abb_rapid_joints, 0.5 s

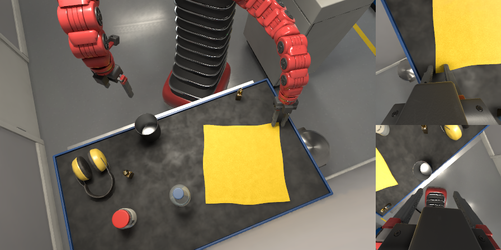R joints 21 36 -25 0 13 -34 31, 663 3 283, 0 0 -100, 0 -100 0, 80. L joints 25 5 28 19 59 -26 -11, 446 566 19, 35 16 -92, 42 -91 0, 28. Torso joints 854. Camera 911 393 996, -30 -17 -94, -41 91 -3
T_ROB_R: MoveAbsJ [20.9,35.5,-25.4,0.1,12.9,-33.6,31.1], vmax, fine, tool0;
T_ROB_R: g_MoveTo 80.0;
T_ROB_L: MoveAbsJ [25.2,5.4,28.4,19.4,58.7,-25.7,-11.3], vmax, fine, tool0;
T_ROB_L: g_MoveTo 27.9;
Set_torso [854.3];

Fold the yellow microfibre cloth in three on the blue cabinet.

T_ROB_R: MoveAbsJ [20.8,35.5,-25.4,0.1,12.9,-33.6,31.1], vmax, fine, tool0;
T_ROB_L: MoveAbsJ [25.8,5.2,28.5,19.7,59.1,-25.5,-10.9], vmax, fine, tool0;
